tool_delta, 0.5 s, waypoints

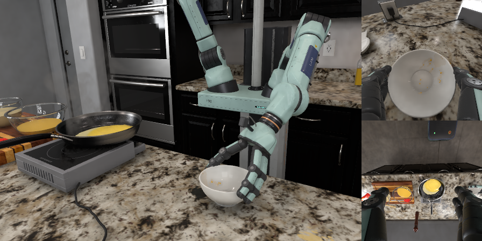R -202 -141 1397, -16 97 -18, 75 0 -66, 152, tips 0 -92 177, 15 90 178, -15 90 178. L 109 392 711, -66 68 -32, -44 0 90, 142, tips 0 82 179, 15 -83 179, -15 -82 179. Camera 1371, -1 30 95, 100 4 0

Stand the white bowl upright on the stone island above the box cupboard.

R500500500 L499500501500500500485t500476505i500522504m500519504
